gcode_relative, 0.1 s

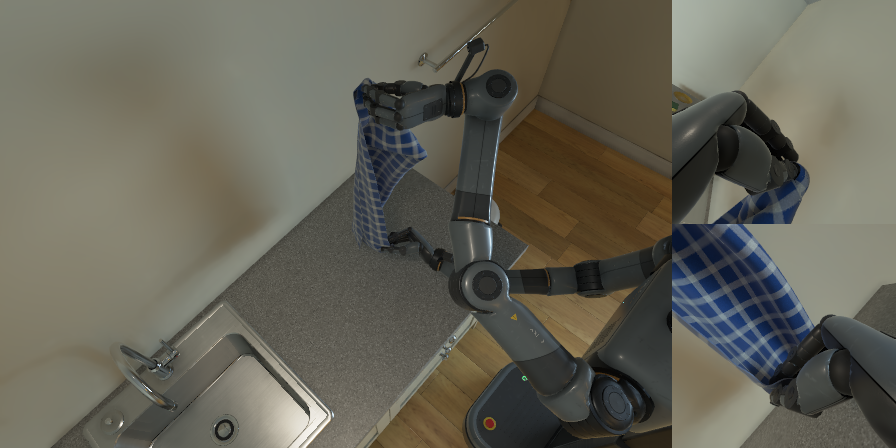R 667 122 1107, 64 77 -6, 77 -64 0, 0, tips 15 37 124, 24 50 125, 6 50 125, -13 48 121. L 705 106 1651, 97 21 -10, 19 -97 -15, 0, tips 15 -39 123, 24 -52 125, 6 -50 125, -13 -47 121. Camera 250 567 2276, 42 -30 -86, -71 -70 -11

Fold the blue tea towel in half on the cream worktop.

T1 G91 G1 X-2.9 Y-13.1 Z5.4 A-1.9 B-0.4 C0.0 S0.0
T2 G91 G1 X2.9 Y12.9 Z-1.7 A-0.6 B1.0 C0.5 S0.5
